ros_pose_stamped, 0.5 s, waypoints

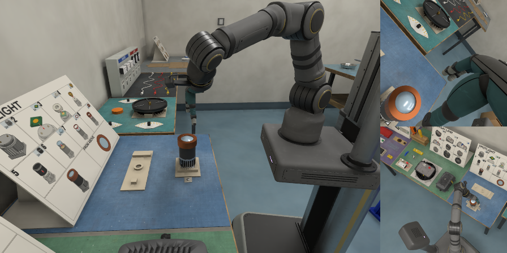R 446 177 1010, 1 0 -100, 26 -97 0, 80, tips 12 -7 104, 18 85 106, 4 86 106. Base. Camera 377 730 1256, 12 -88 -45, -99 -13 0
pose: {position: {x: 0.4460, y: 0.1769, z: 1.0100}, orientation: {x: -0.992, y: -0.129, z: -0.003, w: 0.001}}
gripper: {position: 0.0801}
thumb: {thumb_x: 0.0123, thumb_y: -0.0072, thumb_z: 0.1043}
index: {index_x: 0.0183, index_y: 0.0854, index_z: 0.1055}
middle: {middle_x: 0.0036, middle_y: 0.0857, middle_z: 0.1056}
base: {forward: 0.0000, left: 0.0000, turn_left: 0.000}

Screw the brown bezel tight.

pose: {position: {x: 0.4243, y: 0.1670, z: 1.0354}, orientation: {x: -0.954, y: -0.299, z: 0.000, w: -0.003}}
gripper: {position: 0.0797}
thumb: {thumb_x: 0.0119, thumb_y: -0.0069, thumb_z: 0.1042}
index: {index_x: 0.0182, index_y: 0.0853, index_z: 0.1058}
middle: {middle_x: 0.0032, middle_y: 0.0860, middle_z: 0.1055}
base: {forward: -0.0001, left: 0.0000, turn_left: 0.000}
